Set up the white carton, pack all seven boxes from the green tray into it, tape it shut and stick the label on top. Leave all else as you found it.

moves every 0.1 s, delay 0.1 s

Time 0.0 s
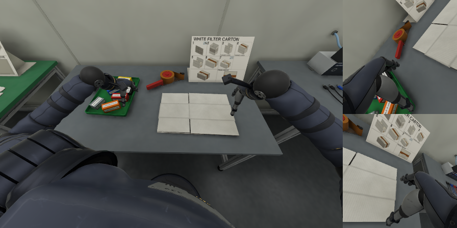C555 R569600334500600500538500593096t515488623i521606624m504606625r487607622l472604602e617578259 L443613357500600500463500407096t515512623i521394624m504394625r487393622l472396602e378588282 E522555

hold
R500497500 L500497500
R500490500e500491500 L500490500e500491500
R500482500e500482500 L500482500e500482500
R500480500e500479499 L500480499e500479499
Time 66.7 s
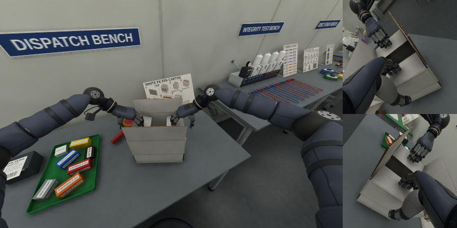C542 R513606352493600500400493496071t515503625i521589626m504588625r487591622l473592608e599557303 L449606349507600500400507496071t515497625i521411626m504411625r487409622l472407608e378567286 E500541

R500449499m500502500e498477501 L500449499e501478505
R500449500e495476502 L500449500i500499500
R500462500e496483501 L500462500
R500483500e499493500 L500483500
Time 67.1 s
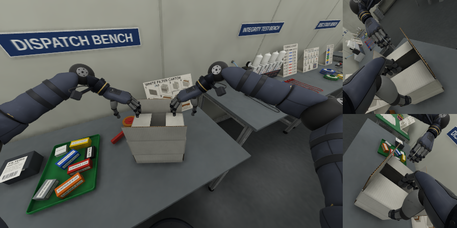C542 R513583352493600500400493496072t515503625i521590626m504590625r487591622l473592608e598547304 L449584349507600500400507496073t515497625i521410625m504410625r487409622l472407608e379558289 E500541

R500497500e500499500
Re501499499 L500501501
hold
hold
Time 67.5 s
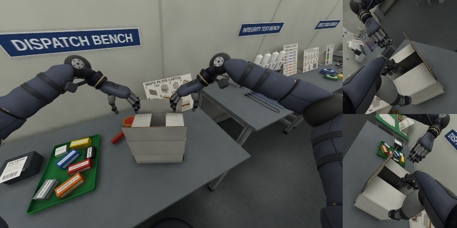C542 R513582351493600500400493496072t515503625i521590626m504590625r487591622l473592608e598547303 L449582349507600500400507496073t515497625i521409625m504409625r487409622l472407608e379558289 E500541

hold
hold
L500499500
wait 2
L500500499
hold
R500502500 L499503500
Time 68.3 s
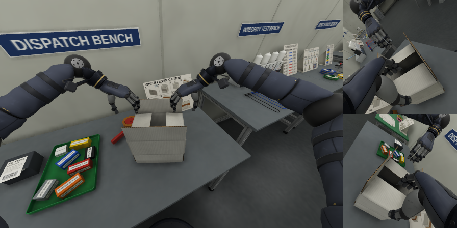C542 R513582351493600500400493496072t515503625i521590626m504590625r487591622l473592608e598547304 L449582349507600500400507496073t515497625i521409625m504409625r487409622l472407608e379558289 E500541

R503516499500501502500 L497516501500501498500
R506530499500502504500 L494530503500501496500
R507537499500502505500 L493537504500502495500
R506535498500502504500 L494534503501502496500
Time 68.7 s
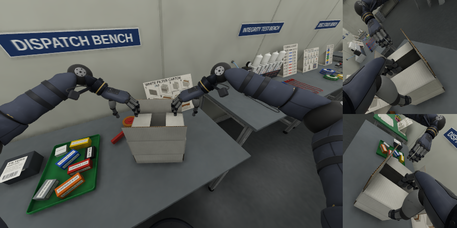C542 R515593351488599500401488498072t515503625i521590626m504590625r487591622l473592608e602555301 L447593350512599500401512498073t515497625i521409625m504409625r487409622l472407608e378564287 E500541

R504521498 L497521501501501497500
R502506499500500501500 L499506500500501499500
hold
L500500500
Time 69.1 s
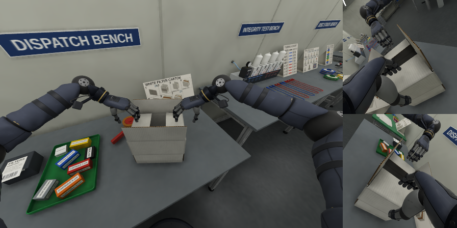C542 R516598351486599500401486499072t515503625i521590626m504590625r487591622l473591608e604558300 L446598350514599500401514499073t515497625i521409625m504409625r487409622l472407608e378566286 E500541

R499501500e498496502 L501502500
R493510500 L505511500
R489520499 L509520499
R490526500 L508526500
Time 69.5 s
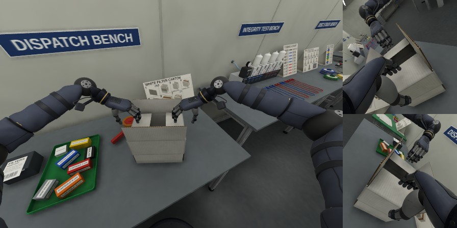C542 R513602351486599500401486499072t515503625i521590626m504590625r487591622l473591608e602559301 L448603350514599500401514499073t515497625i521409625m504409625r487409622l472407608e378568286 E500541

R495527500500500499500 L505527500500500501500
R500527500500500496500 L501526500500500504500e501504500
R503525499500500493500 L497525499500500507500e501500501
R507522499500500492500 L492522500500500508500
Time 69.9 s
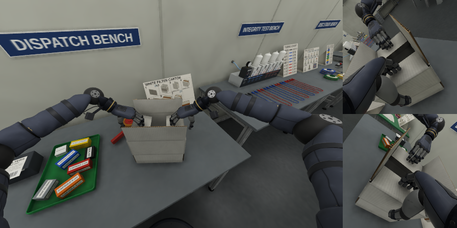C542 R513614351492600500400492499073t515503625i521590626m504591625r487591622l473591608e600563303 L448614350508600500400508499073t515497625i521409625m504409625r487409622l472407608e379571287 E500541

R512520500501500493500 L488521500500500507500
R520519501500500495500e506500496 L481519500500500505500
R524517501500500497500i500500499 L476516500500500503500
R518510501 L481511500500500502500
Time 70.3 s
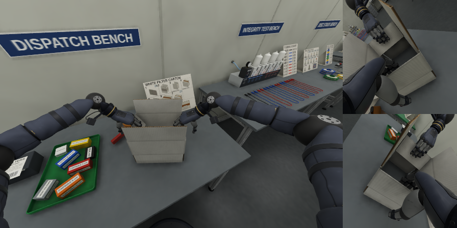C542 R520622351499600500400499499074t515503625i521592625m504592625r487591622l473591608e602564301 L441622350501600500400501499074t515497625i521408625m504408625r487408622l472407608e378572285 E500541

R510505500m499499501 L490505500r500500499
R506503501i500498500m499498501 L493504500i500503501
R503501501 L496503500m500503501
R495495501499501501500i500497501m500497500r501499499 L504496500499498499500r501501500
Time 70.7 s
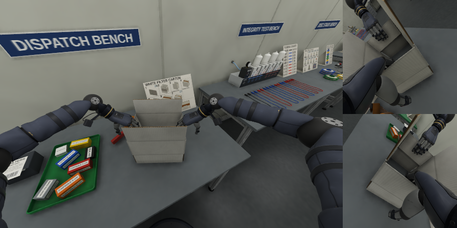C542 R522623351500600501400500498075t515503625i521593625m504593626r487592622l472595607e603564301 L439622350500600501400500500075t515497625i521407626m504408625r487408621l472404607e378572285 E500541

R485488501499502504500i501496501m500497500l500497501 L514489501499498497500i499504500m500503500r500501500
R479482501500501505500m500497500 L520483501499499495500l500503501
R479478499500500505500m500497500l500501500 L521477500500500495500l500501500
R487466499r500500501l500503499e496486504 L513466500i500502500m501502500
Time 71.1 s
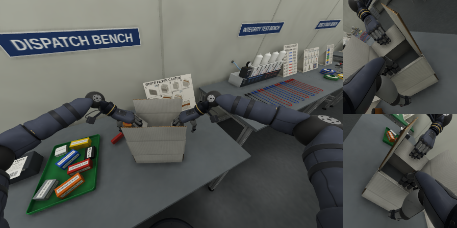C542 R514616351494600500400494498072t515503625i522590626m504590626r488591621l473590609e600563302 L447616350506600500400506499072t515497625i520410625m504410625r487409621l473409608e379572287 E500541

R496454500i499499500e500477502 L504455500m500501500e501493503
R499449500i499501500m500501500e500475500 L501449499i501499500m500499500l500499500e499480503
R499449499e499477500 L500450499i501498500e500473505
R500449499i500502500e498477500 L500449500e503477507
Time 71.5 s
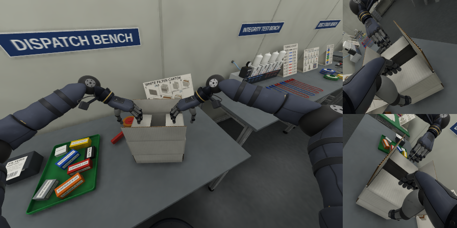C542 R513594351493600500400493499072t515503625i521590626m504590626r488591622l473592608e600553303 L448594350507600501400507499072t515497625i521410626m504410625r487409621l472407608e379563289 E500541

R500453500i500501500e497479500 L500454500i500499500e504482506
R500471500 L500471500
hold
hold
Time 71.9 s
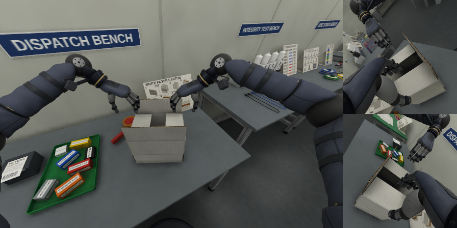C542 R513581351493600500400493499072t515503625i521591626m504590626r488591622l473592608e599547303 L448581350507600500400507499073t515497625i521410626m504410625r487409621l473407608e380558290 E500541

L500501501
R500500500
hold
R497498507501502500500 L504495495500495500500
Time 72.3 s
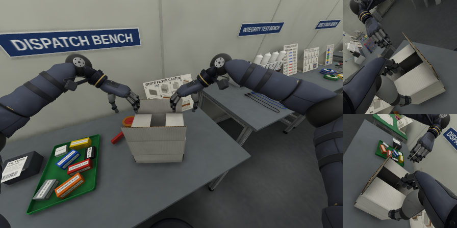C542 R513582351493600500400493499072t515503625i521591626m504590626r488591622l473592608e599547303 L448582350507600500400507499073t515497625i521410626m504410625r487409621l473407608e380558290 E500541

R493496521503505500500 L510486489499488501500
R491494529504507500500 L514481483498483502500
R490493531504507500500 L517481479498482502500
R490494531504507500500e480492509 L520485476499482502500
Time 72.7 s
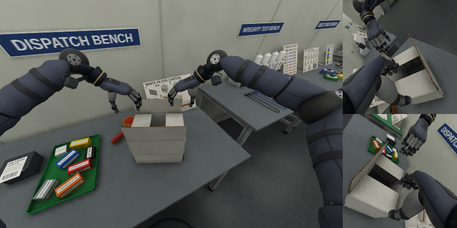C542 R509579362493600505401493507072t515503625i521591626m504590626r488591622l473592608e592546307 L454575343504600499403504476073t515497625i521410626m504410625r487409621l473407608e377555287 E500541

R489495530504508500500 L523490474499482502500
R488495530504508500500 L525494471498481502500
R487497528504508500500 L527497468498481502500e501484499
R485500525505508500500 L528501467498482502500
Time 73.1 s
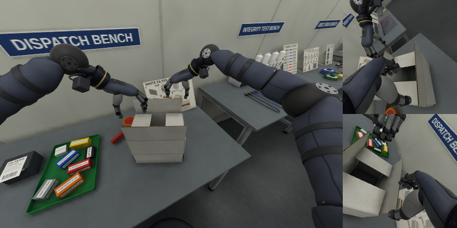C542 R504577376494599511402492519072t515503625i521591626m504590626r488591622l473592608e583543310 L465571330501600498413500450073t515497625i521410626m504410625r487409621l473407608e376549285 E500541

R482504521505508500500 L527503468499482502500
R478507518505508500500 L525507471498482502500
R476510516505508500500 L522511475498481501500
R474513513505508501500 L518516479498481502500
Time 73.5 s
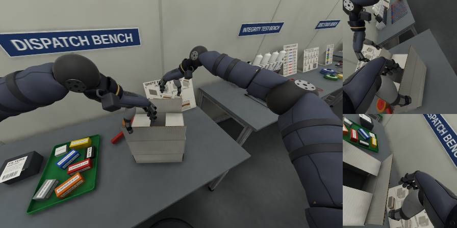C542 R495580385496598518405491530072t515503625i521591626m504590626r488591622l473592608e573543313 L475574318499600496431496428073t515497625i521410626m504410625r487409621l473407608e381543290 E500541

R472514511505509501500e480497504 L515521482498482502500
R471515510505509500500 L514523485498482502500
R471515510506508500500 L512525486498481502500
R478512507505506500500 L509520489499486502500
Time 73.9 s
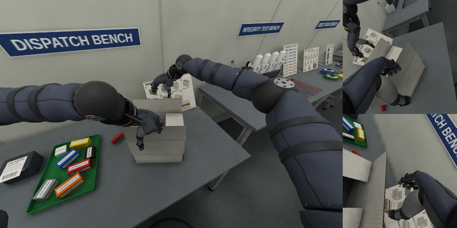C542 R482586390499597526410488541072t515503625i521591626m504590626r488591622l473592608e563543315 L481585310497600492454492412073t515497625i521410626m504410625r487409621l473407608e391541298 E500541

R490506503502503500500 L505509495500494501500
L501501499500498500500
L500500499
hold
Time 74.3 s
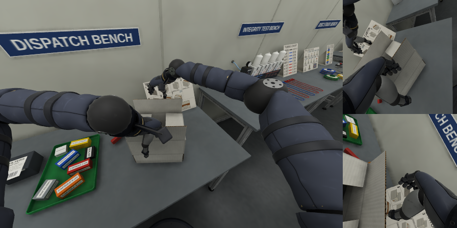C542 R480588391500596527411487544072t515503625i521591626m504590626r488591622l473592608e561543315 L483587309497600492460491409073t515497625i521410626m504410625r487409621l473407608e393541300 E500541

L500500500
R500500492499500500500 L501500507
R500501478497499500500 L502501520500499500500
R501503470495499500500 L503504527e502504502
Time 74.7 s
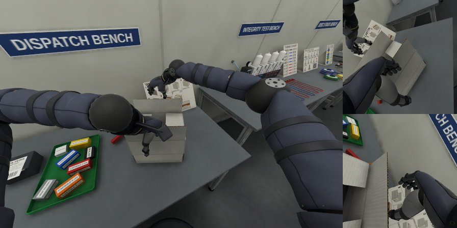C542 R480588386499597526411488543072t515503625i521591626m504590626r488591622l473592608e564542315 L483587313497600492460491409073t515497625i521410626m504410625r487409621l473407608e394542301 E500541

R501506470493499500500 L501507528e500506501
R501511474492500500500 L499511528r500498500e500509501
R500515479491500500500 L498515526e499511501
R500519482491500501500t505497500 L498521522503500498500r500497500l499498499e496514499
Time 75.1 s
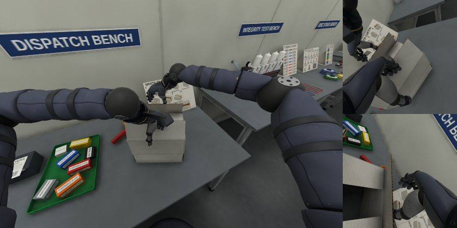C542 R480592375499599515410492544069t509506624i521591626m504590626r488591622l473592608e569541314 L483591325496600493460492409073t515497625i521410626m504410625r488410621l473409608e394545302 E500541

R501524484491500502500t509495500 L498527517508500496500r500497500
R501525488492500504500t511495500 L498529511510500495500r499495501
R501526491494500504500t512494500e507513500 L498529506510499495500m500499500
R501524495497500504500t511495500e506511500 L499528501509500496500r499495501l499497499
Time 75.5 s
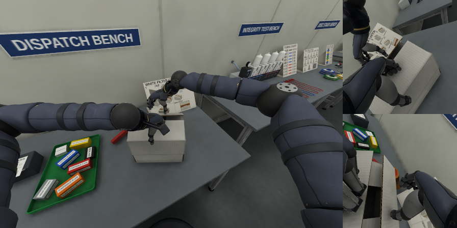C542 R480600369495600505410493544072t513504624i521591626m504590626r488591622l473592608e571546315 L483602331503600508461508408072t515497625i521410626m504410625r487408622l473410609e390554300 E500541

R501522498499501504500e507515500 L499525498508500496500r500497500
R501517499500501504500t507498500e506512500 L499519497505500497500r500501499
Lm500499501r500503499
R500505500 Lm500500501
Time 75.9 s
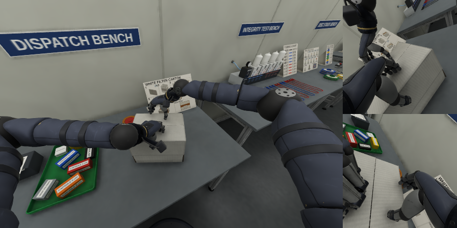C542 R481605368491600504411490544074t518501624i521591626m504590626r488591622l473592608e573550315 L483608331507598517461519410073t515497625i521410626m504409625r487408621l473408608e388560298 E500541

Rt503500501
Rt502500501
R500496503 L501495498
R500480506t501501500 L501478495m500501501
R499465507t500501500 L501465492
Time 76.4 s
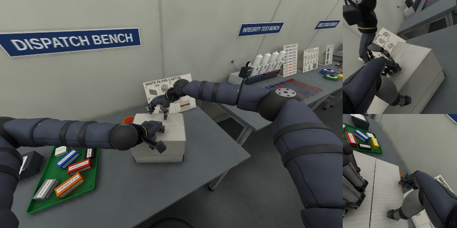C542 R481603369491600504411490544074t519501625i521591626m504590626r488591622l473592608e573548314 L483606330507598517461518410074t515497625i521410626m504407625r487409621l473408608e389558298 E500541

R499461507t499502500 L500461491e500474499
R499460507t499501500 L500460492e499472498
R500460508t497501500 L500461492e501475498
R500469507 L500470494e501481498
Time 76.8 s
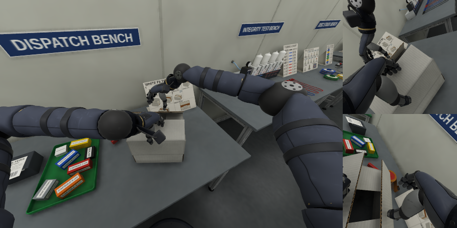C542 R480586372490599504411490544073t518503625i521591626m504590626r488591622l473592608e571541314 L483589326507598516461518410073t515497625i521410626m504409626r487409621l473408608e388546298 E500541

R500485503 L501486497
hold
hold
hold
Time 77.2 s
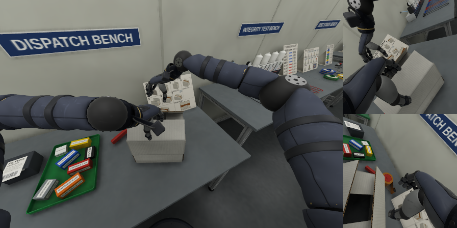C542 R480580373490599504411490544072t515503625i521591626m504590626r488591622l473592608e570540314 L483583325507599516461517410073t515497625i521410626m504409626r487409621l473408608e389544297 E500541

hold
B499500499
B491500491
B476501476
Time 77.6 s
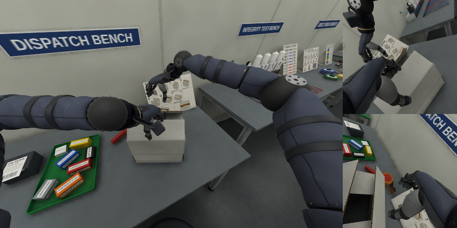C542 R480581373491599504411490544072t515503625i521591626m504590626r488591622l473592608e570540313 L483584325507599515461517410073t515497625i521410626m504409626r487409621l473408608e389544296 E500541

B461501460
R504496493 B452502452
R503495491 L503496491 B451502450
B456502456
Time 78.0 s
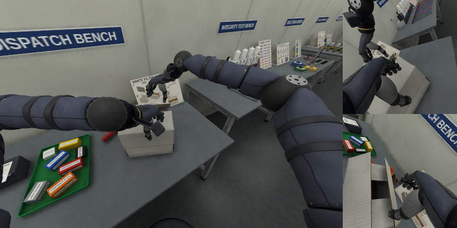C542 R481580373490599505411489544072t515503625i521591626m504590626r488591622l473592608e570540314 L483583325507598516461517410073t515497625i521410626m504409626r487409621l473408608e388544298 E500541

B467501468
B483500484
R496505506 L497503506 B501500494
L498502504 B518500490
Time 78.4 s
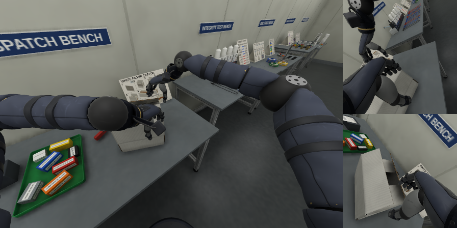C541 R480580373490599505411489544072t515503625i521591626m504590626r488591622l473592608e570540315 L483583325507598516461517410073t515497625i521410626m504409626r487409621l473408608e389544298 E500541

R500501503 B532500479
B544499470
R504502505 L503502504 B552498464
B557498462
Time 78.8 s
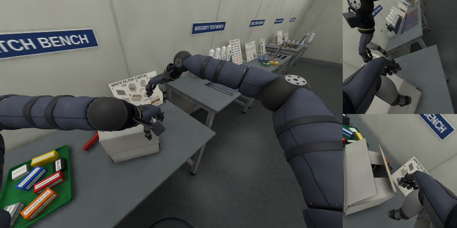C542 R481580373491599505411489544072t515503625i521591626m504590626r488591622l473592608e570540314 L483583325507598516461517410073t515497625i521410626m504409626r487409621l473408608e389544298 E500541

B556498464
B551498467
B542499472
R500498496 B530499481
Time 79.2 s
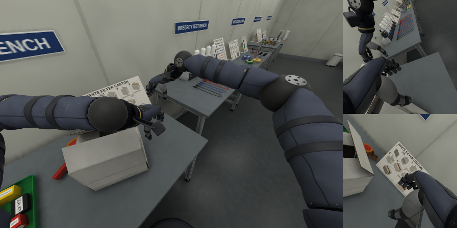C542 R481581373490599504411490544072t515503625i521591626m504590626r488591622l473592608e570540313 L483584325507599515461517410073t515497625i521410626m504409626r487409621l473408608e389544296 E500541

R499498496 B516500490
B505500500
R498497495 B500500508
L498498497 B499500515
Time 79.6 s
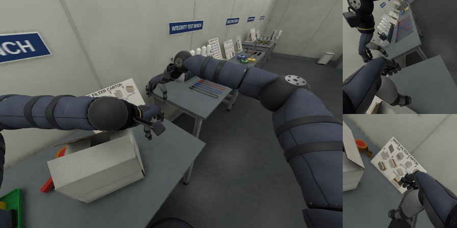C542 R480580373490599504411489544072t515503625i521591626m504590626r488591622l473592608e570540314 L483583325507599516461517410073t515497625i521410626m504409626r487409621l473408608e389544298 E500541

B499500523
R499502502 B500500530
B500500537
B500500543
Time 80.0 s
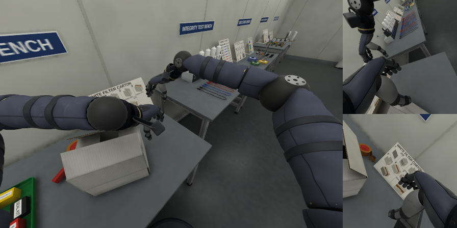C542 R480581373490599504411489544072t515503625i521591626m504590626r488591622l473592608e569540313 L483583325507599516461517410073t515497625i521410626m504409626r487409621l473408608e388544297 E500541

R499499498 B500500549
R499499499 L499500499 B500500554
B500500560
R499500500 L499500500 B500500565
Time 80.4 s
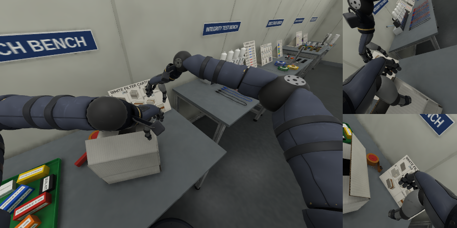C542 R480580373490599504411489544072t515503625i521591626m504590626r488591622l473592608e569540314 L483583325507599516461517410073t515497625i521410626m504409626r487409621l473408608e388544297 E500541

B500500569
B500500573
B500500576
B500500578
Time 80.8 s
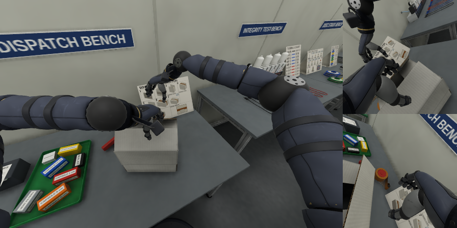C542 R480580373490599504411489544072t515503625i521591626m504590626r488591622l473592608e569540314 L483583325507599516461517410073t515497625i521410626m504409626r487409621l473408608e388544297 E500541

B500500580
B500500582
B500500582
R499499499 B500500582
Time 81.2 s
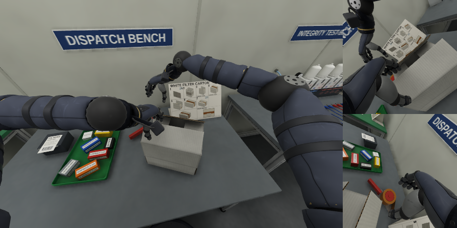C542 R480580373490599504411490544072t515503625i521591626m504590626r488591622l473592608e569540314 L483583325507599516461517410073t515497625i521410626m504409626r487409621l473408608e388544297 E500541

R500499499500499500500 L500500499 B500500581
B500500580
B500500578
B500500575
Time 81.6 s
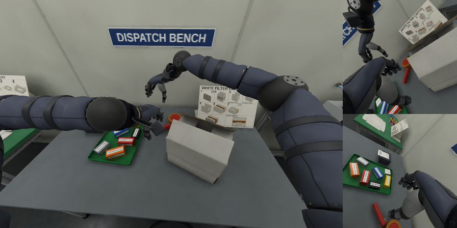C542 R480580373490599504411490544072t515503625i521591626m504590626r488591622l473592608e569540314 L483583325507599516461517410073t515497625i521410626m504409626r487409621l473408608e388544297 E500541

B500500571
B500500567
B500500563
R501500500 B500500558
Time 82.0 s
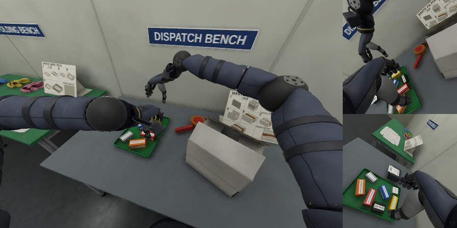C542 R480580373491599504411490544072t515503625i521591626m504590626r488591622l473592608e569540314 L483583325507599516461517410073t515497625i521410626m504409626r487409621l473408608e388544297 E500541

B500500552
B500500546
B500500539
R502500500 L502500500 B500500533
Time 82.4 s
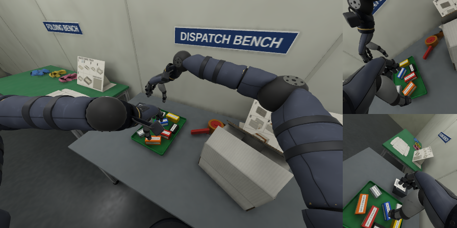C542 R480580373491599504411490544072t515503625i521591626m504590626r488591622l473592608e569540314 L483583325507599516461517410073t515497625i521410626m504409626r487409621l473408608e388544297 E500541

B500500526
B500500519
R501499500500501500500 B500500511
B500500505
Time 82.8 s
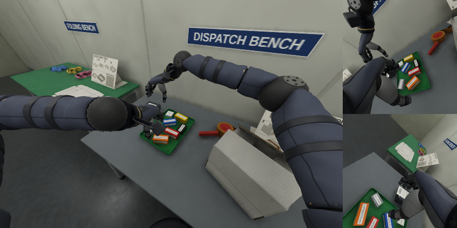C542 R480580373491599504411490544072t515503625i521591626m504590626r488591622l473592608e570540314 L483583325507599516461517410073t515497625i521410626m504409626r487409621l473408608e389544297 E500541

hold
R501500500
hold
hold
E498500
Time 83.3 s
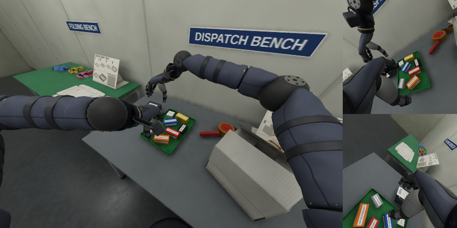C542 R480580373491599504411490544072t515503625i521591626m504590626r488591622l473592608e569540314 L483583325507599516461517410073t515497625i521410626m504409626r487409621l473408608e388544297 E500541

E481497
E452491
E420485
E401482
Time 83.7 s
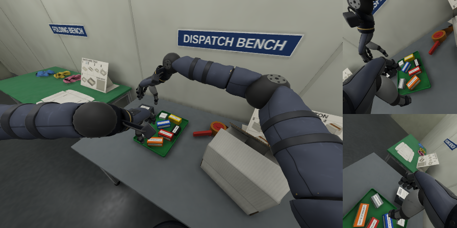C540 R456581368490599503405490529072t515503625i521591626m504590626r488591622l473592608e554541324 L467584321504599517477517404073t515497625i521410626m504409626r487409621l473408608e379545278 E490540

E401482
E422486
hold
hold
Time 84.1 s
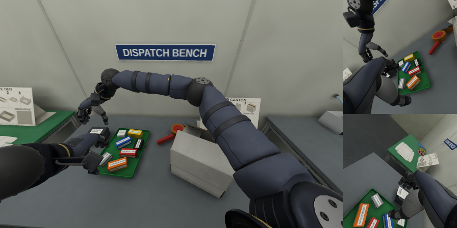C536 R410582344490599499401490493072t515503625i521591626m504590626r488591622l473592608e517542338 L436585303498599517512517402073t515497625i521410626m504409626r487409621l473408608e369546231 E469536

hold
hold
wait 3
Rt500499500i500501500
Rt500492499i500510497m500506498r499502499
